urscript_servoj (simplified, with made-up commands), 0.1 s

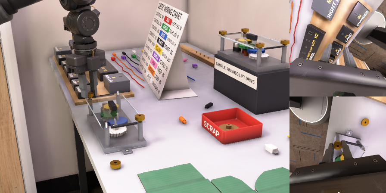R joints 110 17 -109 128 -68 7 80, 400 -122 891, 0 0 -100, 87 49 0, 25. L joints 119 29 -111 125 -70 17 -66, 434 192 953, 0 0 -100, -94 -33 0, 35. Torso joints 656. Base. Camera 251 -1207 1272, 27 90 -35, 95 -30 -3
right: servoj([1.9202, 0.2910, -1.9066, 2.2307, -1.1895, 0.1242, 1.3948])
right: rq_move(197)
left: servoj([2.0822, 0.5017, -1.9355, 2.1891, -1.2230, 0.3007, -1.1495])
left: rq_move(174)
set_torso([0.656])
set_base([0.000, 0.000, 0.0000])

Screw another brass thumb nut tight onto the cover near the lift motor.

right: servoj([1.9050, 0.2928, -1.8891, 2.2307, -1.2089, 0.1219, 1.8488])
right: rq_move(208)
set_base([0.000, 0.000, -0.0001])
